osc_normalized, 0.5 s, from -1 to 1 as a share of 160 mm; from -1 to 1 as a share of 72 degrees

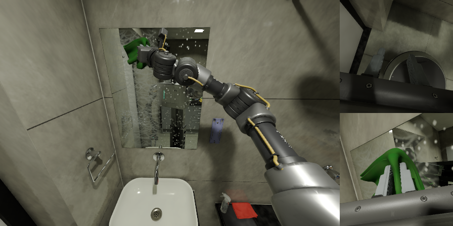R 714 -169 1756, 92 9 38, 10 -100 0, 16. L 247 196 719, 50 -18 -85, -34 -94 0, 44. Base. Head -24 22. Camera 132 -36 1673, 85 -38 -37, -41 -91 0

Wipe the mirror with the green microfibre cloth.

[-0.111, -0.225, 0.391, 0.007, -0.064, -0.003, 0.84, 0.000, 0.000, 0.000, 0.000, 0.000, 0.000, 0.20, 0.000, 0.000, 0.000, 0.000, 0.000]
